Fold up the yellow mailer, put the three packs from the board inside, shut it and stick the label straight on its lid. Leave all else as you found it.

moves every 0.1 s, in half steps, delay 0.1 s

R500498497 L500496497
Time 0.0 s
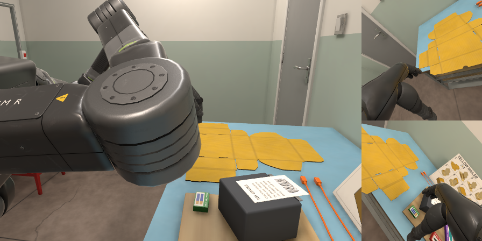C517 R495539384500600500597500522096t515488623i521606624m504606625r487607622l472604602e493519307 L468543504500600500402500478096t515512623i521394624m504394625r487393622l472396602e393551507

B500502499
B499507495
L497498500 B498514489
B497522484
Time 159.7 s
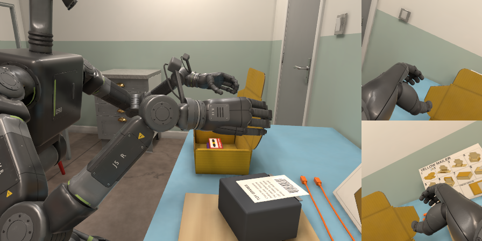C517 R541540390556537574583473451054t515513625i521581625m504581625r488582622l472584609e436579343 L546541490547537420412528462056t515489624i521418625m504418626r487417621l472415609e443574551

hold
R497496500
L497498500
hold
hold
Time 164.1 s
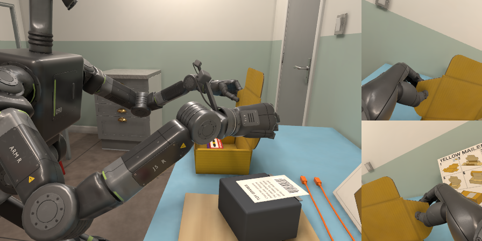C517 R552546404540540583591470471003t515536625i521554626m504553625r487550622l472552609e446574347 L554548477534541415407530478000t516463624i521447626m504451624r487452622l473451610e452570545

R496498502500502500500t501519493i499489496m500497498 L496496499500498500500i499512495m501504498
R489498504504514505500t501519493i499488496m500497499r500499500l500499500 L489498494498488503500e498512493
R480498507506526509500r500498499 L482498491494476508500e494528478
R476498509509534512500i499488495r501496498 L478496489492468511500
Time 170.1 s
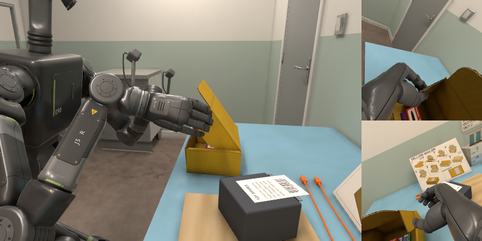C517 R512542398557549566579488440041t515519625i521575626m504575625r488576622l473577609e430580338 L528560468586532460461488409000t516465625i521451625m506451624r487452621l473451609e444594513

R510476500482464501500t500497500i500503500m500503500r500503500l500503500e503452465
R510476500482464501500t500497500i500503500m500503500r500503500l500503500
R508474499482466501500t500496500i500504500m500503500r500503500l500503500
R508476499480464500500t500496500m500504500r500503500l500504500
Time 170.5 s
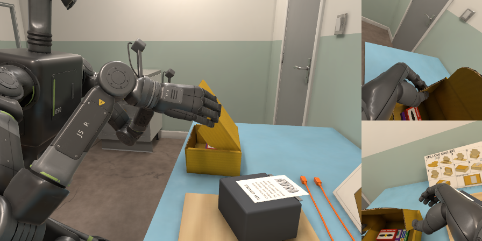C517 R513539398540558571591483463049t515515625i521579626m504579625r488579621l473581609e431570331 L528560468586532460461488409000t516465624i521451625m506451624r487452621l473451609e444594513

R510476500481464498500t500496500i500503500r500503500 Lt499484494l501500500
R512476501482464501500t500497500i500503500m500503500r500504500l500503500
R510474503482466501500t500496500i500504500m500504500r500504500l500503500 Ll499500500
R510474503480464500500i500504500r500503500l500501500
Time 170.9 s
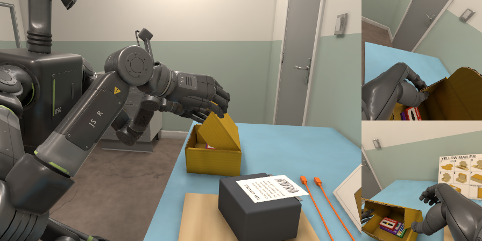C517 R515534398522568570597480489057t515511625i521583626m504583625r488584621l473586609e435562328 L528560467586532460461488409000t516465624i521451625m506451624r487452621l474451609e444594513

R509476504480464500500t500496500i500504500m500504500r500504500l500504500
R509474504480464500500m500503500
R510474510482468501500
R513478520479474504500
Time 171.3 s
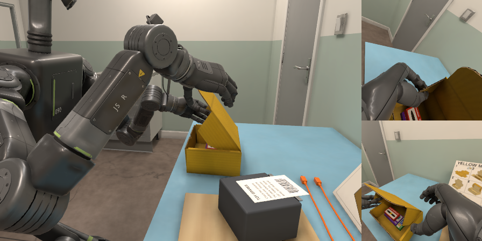C517 R517530398505577564597481516066t515507625i521587626m504587625r488588622l473590609e443555330 L528560467586532460461488409000t516465624i521451625m506451624r487452621l474451609e444594513

R514480538476486509500
R516482562470502513500
R520482580468512516500
R523486590467516518500 Li500503499m498508496l500501500
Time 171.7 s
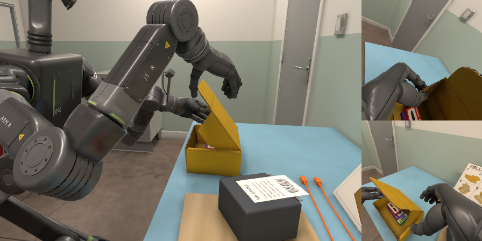C517 R520527406494587550597492525066t515506625i521587626m504588625r488588621l473590609e455545338 L528560467586532460461488408000t516465624i521451625m506451624r487452621l474451609e444594513

R525488591465516517500
R526488592465516517500 Ll499500500
R528488590467516518500 Lm502506497
R528490590467514518500
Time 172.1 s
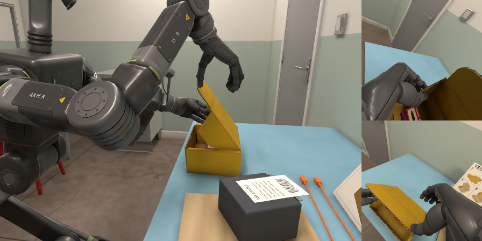C517 R525526423487595530599509514066t515506625i521587626m504588625r488588621l473590609e468531355 L528560468586532460461488409000t516465624i521451625m502451624r487452621l473452609e444594513

R526490589468514516500e525412614
R523490590466514515500e510398617 Lm500508496
R520502577470514513500e500410610
R516524562477512510500e495440591
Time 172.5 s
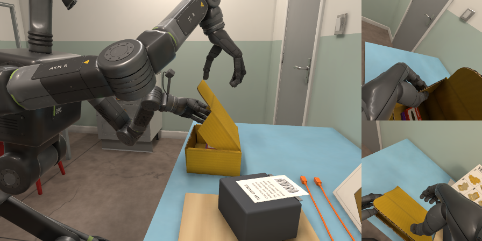C517 R530525440476597509597524501066t515506625i521587626m504588625r488588621l473590609e474513378 L528560468586532460461488409000t516465624i521451625m504451625r487452621l474452609e444594513

R511532538485508506500
R505518516
hold
hold
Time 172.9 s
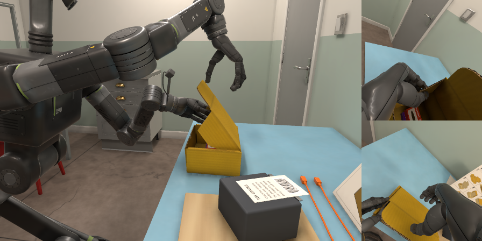C517 R532529446472596502596528494066t515506625i521587626m504588625r488588621l473590609e473506391 L528560468586532460461488409000t516465624i521451625m503451625r487452621l474452609e444594513

hold
R492506497500504500500
R486514495500508500500
R484520491500510500500
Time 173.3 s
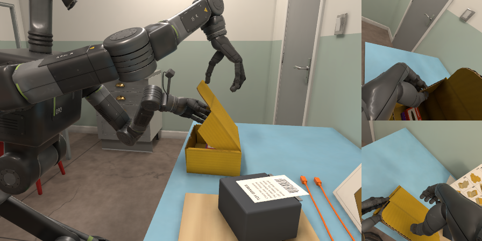C517 R532530446473596502596527493066t515506625i521587626m504588625r488588621l473590609e473506391 L528560468586532460461488409000t516465624i521451625m503451625r487452621l474452609e444594513

R486518489500510500500e503508480 Lt499488496i500502499m502506496r500501500
R484520491500508500500e499502474 Lt500496499i500501500m501502499
R484520491500508500500e500500477 Lt500501500i500499500m500499500r500499500l499499500
R488512493t500499499 Lt500501500i500498501m499498500
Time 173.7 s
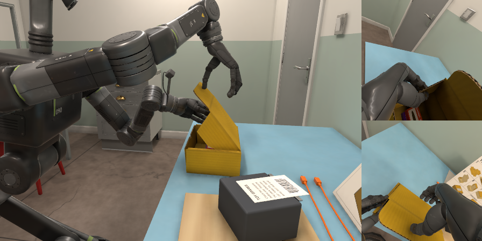C517 R529534444473596504595527486066t515507625i521587626m504588625r488588621l473590609e474508386 L528561468586532459461488409000t515467625i521452625m504451624r487452622l475452609e444594513

R492506497 L494496501t501500499i500496501m499497500r500498500l499498500
Rt500498499 L472496504t501501499i500495501m499497500r500497500l499498500
R497500500500500500500 L447494508t501504500i500489502m499493501r500492500l499494500
Rt500499500 L431494509t500510500i501482501m500487501r500487500l498478501
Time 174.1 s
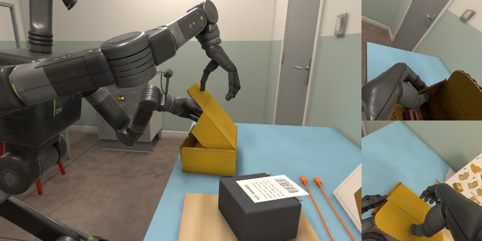C517 R528536444473596504595528485067t515506624i521587626m504588625r488588621l473590609e474508384 L527560468586532459461488409004t515469624i521452625m502448624r487450622l474450609e443594513

L434492515t500506500i500483500r501490500l499484500e475512516
Rt500500501 L456484539t500501500i500490498m502493500r500492500l500491500e484502535
L480472567t500497500i500497499l500499500e492492551
L494466585t500496500r500497500e493486560
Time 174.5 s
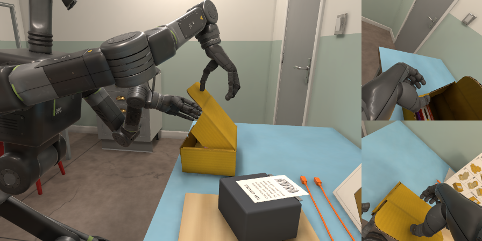C517 R528536444473596505595528485067t515505624i521587626m504588625r488588621l473590609e474508384 L515559472586532459461488409026t515476624i521435625m503435625r488437622l473433609e438597517

Rt499500500 L498466583502502501500e493484562
L502478554506514502500e489482562
L508492519509528504500t500502500i500497500m500497500r500497500l500497500e489482559
L511500498514536505500
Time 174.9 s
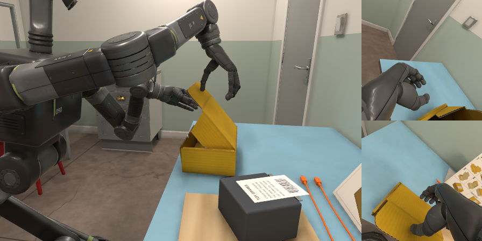C517 R528536444473596504595528485067t514506625i521587626m504588625r488588621l473590609e474508384 L515553487584533457458489410022t516472624i521435625m504434625r488434622l473432609e437594529

L512504494514538505500
Rt501500500 L512504494514538505500
L514504495514538505500t500503500i500497500m500497500r500497500l500497500
L514502495514536505500t500503500
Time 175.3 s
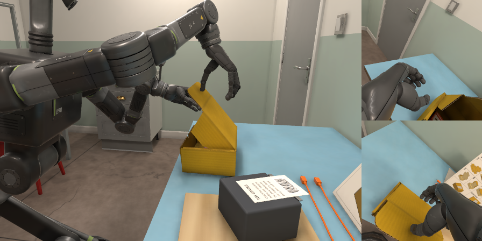C517 R528536444473596504595528485067t514506624i521587626m504588625r488588621l473590609e474508384 L517555486567542439435495425028t515474624i521432625m504431625r487431622l473429609e434590540

Rt501499500 L515502494514536505500e500460550
L515502494514538505500
L515502494514538505500t500503500i500497500m500498500r500497500l500497500
L513502492514538505500t500504500m500497500
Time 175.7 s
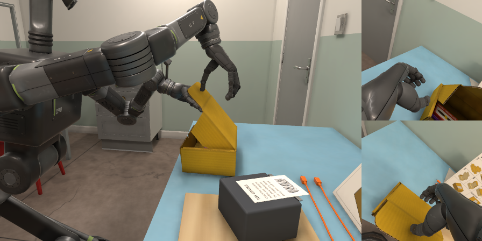C517 R528536444473596504595528485067t515506624i521587626m504588625r488588621l473590609e473508384 L520556484548550428418498443033t515477624i521429625m504429625r487428622l473427609e434582550

L514504491514538505500t500503500
L514504491514536505500
L514504491514536505500t500503500i500497500m500498500r500497500l499497500
L514502491514538505500m500497500
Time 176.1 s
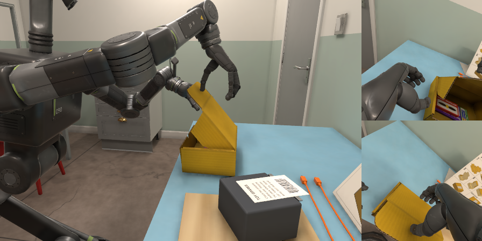C517 R528536444473596504595528485067t515505624i521587626m504588625r488588621l473590609e473508384 L522558483527558424406499466039t515480624i521426625m504426625r487426622l473424609e437575555

L516502492514538505500l500497500
L516502492514536505500
Rt501500500 L516502489514536505500t500503500i500498500m500498500r500498500l500497500
L516504485514536505500i500497500m500497500r500497500
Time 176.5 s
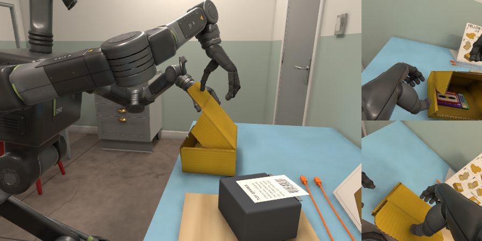C517 R528536444473596504595528485067t515505624i521587626m504588625r488588621l473590609e473508384 L525559481505566425400497491045t515483624i521423625m504423625r487423622l473420610e442569556

L518506479512532504500m500498500
L525516464508520503500
L528526449
L520522460
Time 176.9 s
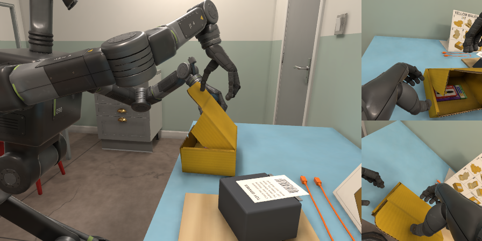C517 R528536444473596504595528485067t515506624i521587626m504588625r488588621l473590609e473508384 L529562476489571430401494510050t515485624i521421625m504421625r487420622l472418610e451565550

hold
L500498497
hold
hold
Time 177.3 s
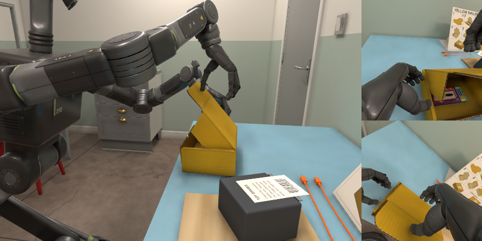C517 R528536444473596504595528485067t515506624i521587626m504588625r488588621l473590609e473508384 L531564473489571430401494509050t515485624i521421625m504421625r487420622l472418610e453567547

hold
hold
R498500496
L500498497
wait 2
Rt499499500
R497498498 L497496498
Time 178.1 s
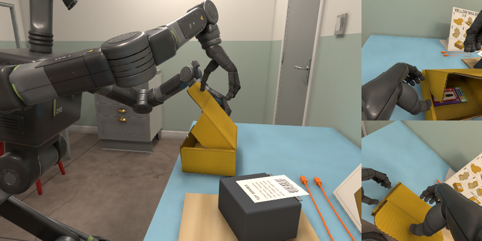C517 R528536444473596504595528485067t516506624i521587626m504588625r488588621l473590609e474508384 L532564472490571430401494509050t515485624i521421625m504421625r487420622l472418610e453567546

L496500492500502500500
L496506479501508498500
L496512475501510498500
Rt499500500 L496516479
L496518489
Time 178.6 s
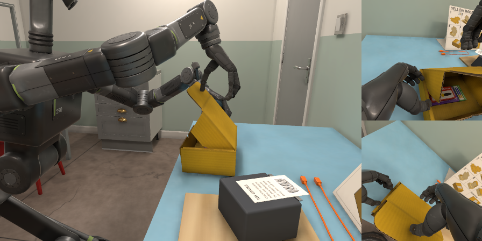C517 R528536444473596504595528485067t516505624i521587626m504588625r488588621l473590609e473508384 L531565470488571431401495512050t515485624i521421625m504421625r487420622l472418610e454567545

Rt499500500 L496520495
R491502498500502500500t499495500i500505500m500505500r500505500l500504499 L497516498
R480510497500506500500t500493500
R471518499500508500500t500491499i500505499m500505500r500505500l500504499e498506479 L498510496t495502500
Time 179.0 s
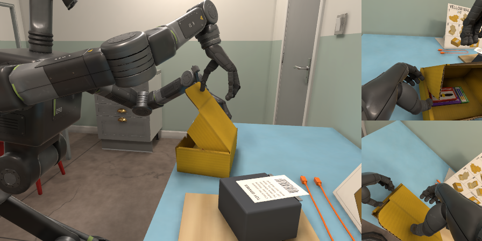C517 R528536444473596504595528484068t514506625i521589626m504589625r488590622l472592608e473508384 L531568469487571431401495514049t519485624i521421625m504421625r487420622l472418610e454569544

R468522499500508500500t500492499i500503499m500503500r500503500e497498478 L498510496
R471522499500506500500t500493499e496492479 Lt493502500
R474526501t500494499e496494482 Lt492501500
R479530502500502497500l500501500e499506484 Lt491501500
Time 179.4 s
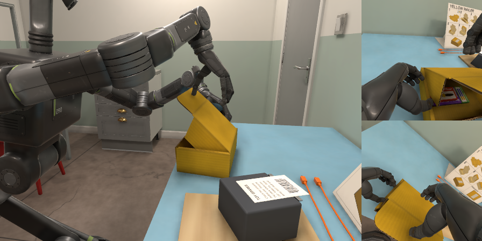C517 R522540444473596506594528480081t514498624i521594625m504594625r487595622l472595607e473508380 L531569469487571431401495514050t519486624i521421625m504421625r487420622l472418610e454569544

R480532503499500492500t500497500 Lt490501500
R482532504498500483500t500503501i500498501r500497500l500497501 Lt489501500
R484532501495500476500t501514502i500494501m500498500 Lt489501500
R487530500493500470500t501523502i500490501m500495500r500495500l500496501 Lt489501500
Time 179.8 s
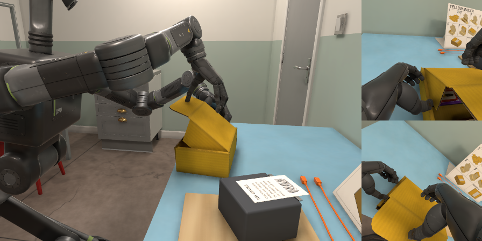C517 R519545445477597506595524479086t515494624i521594625m504594625r487595622l473596607e473510376 L531568469486571431401495514051t519486624i521421625m504421625r487420622l472418610e454569544

R493526500492500464500t501531500i499486500m500493500 Lt488502500
R497520498493500470500t502533498i499487500m500493500
R504510495496500482500t502531496i500489499m500492499 Lt487503499
R506504495t501491499i501510499m500501500l499504499
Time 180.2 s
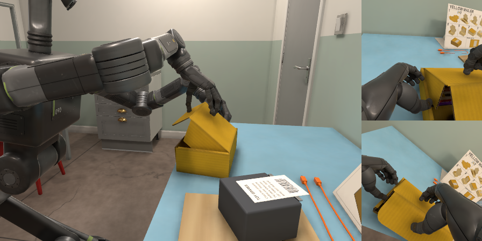C517 R517551445498600501598502478055t515513625i520579626m504587625r488590622l474587610e473511374 L531568469487571430401495514049t518484625i521421625m504421625r487420622l472418610e454569544

Rt500484499i501513499 Lt487503499
Rt500482499i500513499 Lt486503499
Rt499490499i500503500
hold
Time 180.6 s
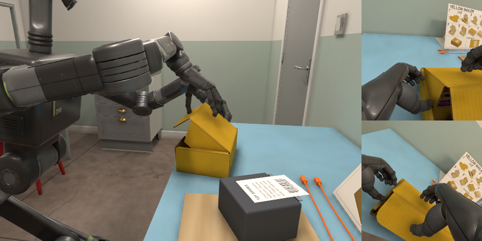C517 R518552445500600500598500478071t515503624i521590625m504588625r488590622l473591609e473511373 L531568468486570430401495514050t517486625i521421625m504421625r487420622l472418610e454569544

R498498499t500499500 Lt486502498
Rt500501500i500499500 Lt486502498
R498500499500500497500t500503500 Lt485503498
R492504497497508488500t500504500 L496514499501502498500
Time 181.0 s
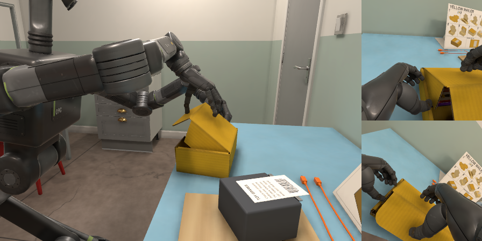C517 R518552445500600500598500478075t515499624i521589625m504588625r488590622l473591609e473511373 L531568468486570430401495514050t516486624i521421625m504421625r487420622l472418610e454569544

R488512496495514476500t500504501i500497500m500498500r500498500l500498501
R491514496491514468500t500503501i500499500m500499500r500497500l500497501
R501514496489506464500t500509501i500496500m500498500r500493500l500494500e500492513 Lt485503499
R509510494489502462500t500510501 L497514500503500500500
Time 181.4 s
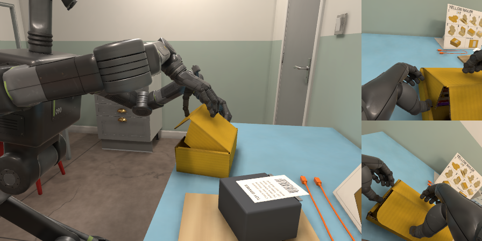C517 R517553444513599497595487472071t515502624i521587625m504587625r488588622l473589609e473511375 L531568468486570430401495514050t516485624i521421625m504421625r487420622l472418610e454569544

R515508494489500462500
R515506494489502462500r500499500 Lt484503499
R515504494489502462500 Lt484504499
R511502496492500474500t500506500
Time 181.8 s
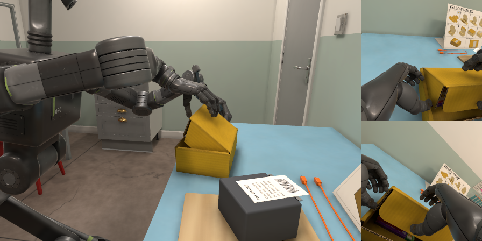C517 R520555443537592489588462473065t515506625i521584625m504586625r488582622l473584609e473510377 L531568468486570430401495514050t516485624i521421625m504421625r487420622l472418610e454569544

R506500495497500488500
Lt484504498
hold
hold
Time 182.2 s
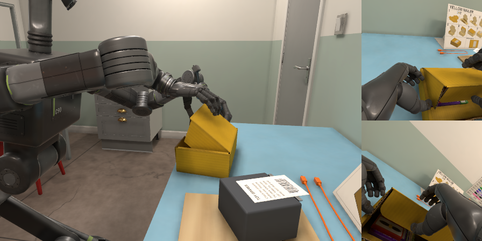C517 R521555443547587486584451475062t515508625i521584625m504586625r488582622l473584609e473510378 L531568468486570430401494514050t516485625i521421625m504421625r487420622l472418610e454569544

hold
Lt483504498
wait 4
Lt484505497
hold
hold
Rt500506500i500496500m500496500r500497500l500497500
Lt485504499
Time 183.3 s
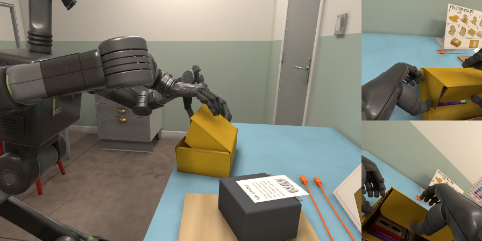C517 R521555443547587486584451475062t515508625i521584625m504586625r488582622l473584609e473510378 L531568468486570430401494514051t515486624i521421625m504421625r487420622l472418610e454569544

Rt500507500r500497500l500497500
hold
hold
Lt486504499
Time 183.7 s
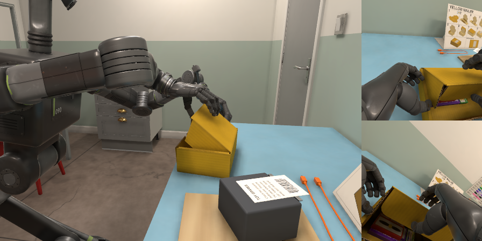C517 R521555443547587486583451475055t515511625i521580625m504582625r488579622l473581609e473510378 L531568468486570430401495514050t515486624i521421625m504421625r487420622l472418610e454569544

hold
hold
Lt486505499
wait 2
Lt487505499
Rt500507499i500496500m500496499r500497500l499497500
hold
Rr500497500l500497500
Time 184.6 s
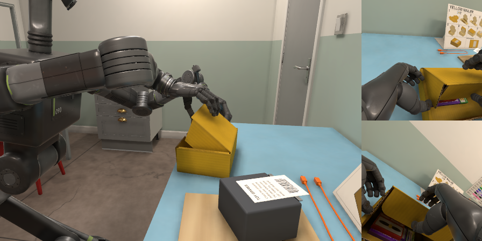C517 R521555443547587486583451475054t515512625i521580625m504582625r488579622l473581609e473510378 L531568468486570430401494514050t515486624i521421625m504421625r487420622l472418610e454569544

Rt500506500i500496500m500497500r500496500l500496500
Rm500497501r500496500
Rt500506500r500499500l500497500 Lt488505499
R501500498t500507499i500496499m500497500r500499500l500497500
